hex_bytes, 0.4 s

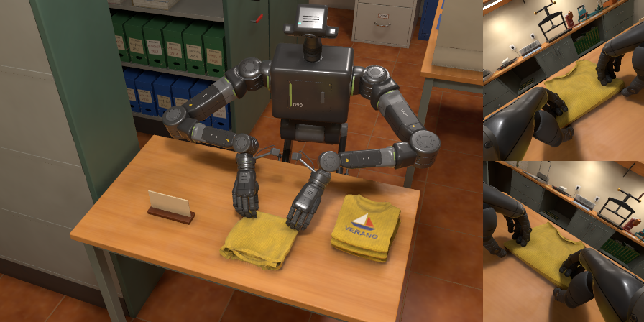R -16 1237 1236, 16 96 -23, -23 -19 -95, 32, tips 15 24 124, 21 70 125, 4 70 125, -12 71 122, -27 73 109. L 111 1237 1186, -28 96 -6, 47 19 86, 32, tips 15 -23 125, 21 -70 126, 4 -70 125, -12 -71 121, -28 -73 109. Base. Camera 1260, -3 64 77, 100 5 0

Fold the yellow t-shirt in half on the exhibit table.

7F17F183A800800800AB38008008008008008008008008008008008008008008007F780B83F800800800A8B8008008008008008007FB7EF801800800800800800800800800800
